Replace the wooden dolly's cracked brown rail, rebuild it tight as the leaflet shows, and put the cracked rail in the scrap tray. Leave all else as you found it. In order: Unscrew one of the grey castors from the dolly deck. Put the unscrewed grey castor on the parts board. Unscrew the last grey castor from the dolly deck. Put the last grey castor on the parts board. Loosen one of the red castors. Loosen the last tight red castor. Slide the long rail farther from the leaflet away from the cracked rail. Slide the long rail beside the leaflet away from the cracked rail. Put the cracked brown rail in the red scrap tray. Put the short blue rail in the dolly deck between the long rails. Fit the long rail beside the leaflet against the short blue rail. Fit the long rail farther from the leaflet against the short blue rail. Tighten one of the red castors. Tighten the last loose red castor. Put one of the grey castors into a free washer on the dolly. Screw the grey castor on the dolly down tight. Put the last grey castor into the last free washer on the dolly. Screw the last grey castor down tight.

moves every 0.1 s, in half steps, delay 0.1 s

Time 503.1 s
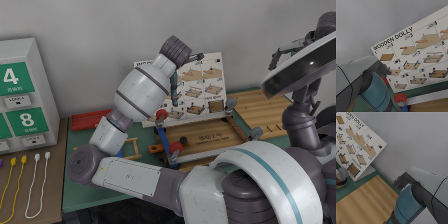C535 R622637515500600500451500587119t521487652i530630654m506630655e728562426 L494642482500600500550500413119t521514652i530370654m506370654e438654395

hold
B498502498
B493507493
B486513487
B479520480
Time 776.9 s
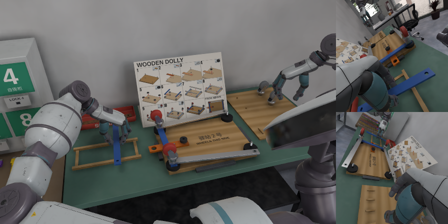C535 R622654494500600500404500527039t521528653i530587655m506587654e716613403 L443679456500600500403500477019t521464653i531425655m506424654e408640345

hold
L500494500
L502470501
L504442501
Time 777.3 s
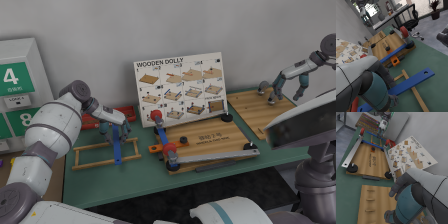C535 R622654494500600500404500527039t521528653i530587655m506587654e716613403 L443679456500600500403500477019t521464653i530425655m506424654e408640345

L504428501e501472511
L506428502
L511430504
L520432504
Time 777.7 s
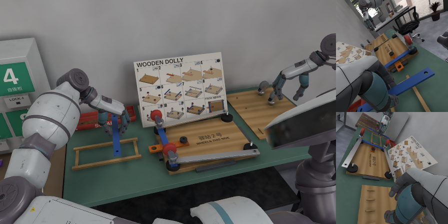C535 R622654494500600500404500527039t521528653i530587655m506587654e716613403 L444666457500600500403500477019t521464653i530425655m506424654e409635347

L530438503
L542446505e505476518
L555458506
L563468507
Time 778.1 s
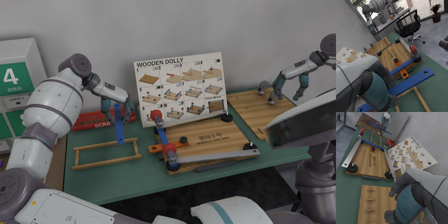C535 R622654494500600500404500527039t521528653i530587655m506587654e716613403 L450653457500600500403500477019t521464653i530425655m506424654e410631351

L570478505
L570486503500498500500
L572494504e510498516
L572498504t505472491
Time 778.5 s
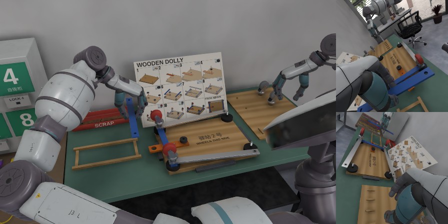C535 R622654494500600500404500527039t521528653i530587655m506587654e716613403 L465648458500600500403499476019t521464653i530425655m506424654e412630356

L572500504
L572502506
L572498510e513498527
L570496511
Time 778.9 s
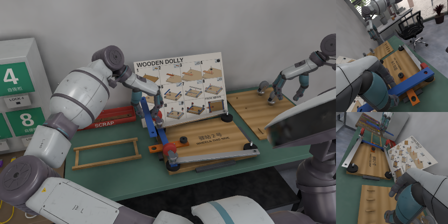C535 R622654494500600500404500527039t521528653i530587655m506587654e716613403 L480648460500600500403500476019t522464653i530425655m506424654e415630361

L571498507
L571498507
L573502508e520498531
L572500512501498498500
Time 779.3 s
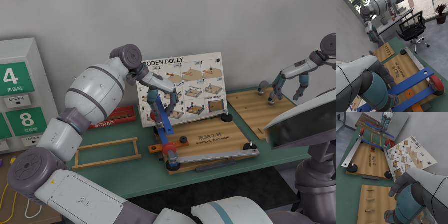C535 R622654494500600500404500527039t521528653i530587655m506587654e716613403 L494648461499600500403499476019t522464653i530425655m506424654e419630368

L572498512
L570498511
L570498511e526494537
L571498514
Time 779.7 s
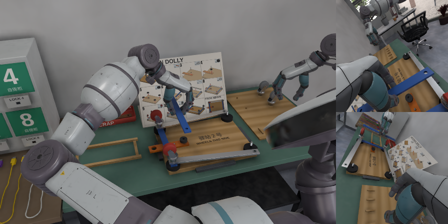C535 R622654494500600500404500527039t521528653i530587655m506587654e716613403 L507648463500600500403500475019t522464653i530425655m506424654e422630373

L571498514
L571498514
L569500513e532494537
L569502513
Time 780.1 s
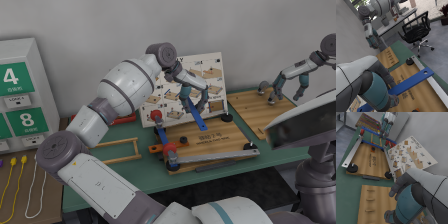C535 R622654494500600500404500527039t521528653i530587655m506587654e716613403 L522648466500600500403500475019t522464653i530425655m506424654e429629382

L569502513
L570508511
L570508511e535496534
L570510511m500507497
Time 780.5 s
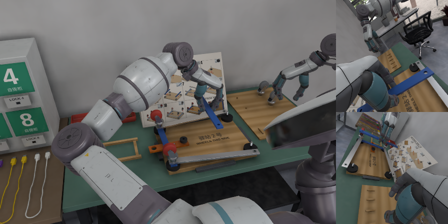C535 R622654494500600500404500527039t521528653i530587655m506587654e716613403 L536649469500600499403500475019t522464653i530425655m506424654e436629389

L571510516
L570514518
L567518519
L566522516e542502532
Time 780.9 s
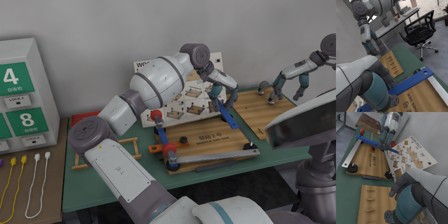C535 R622654494500600500404500527039t521528653i530587655m506587654e716613403 L552652472500600499403500475019t522464653i530425655m506424654e447629399

L564530516
L560534515
L553544512
L543552509
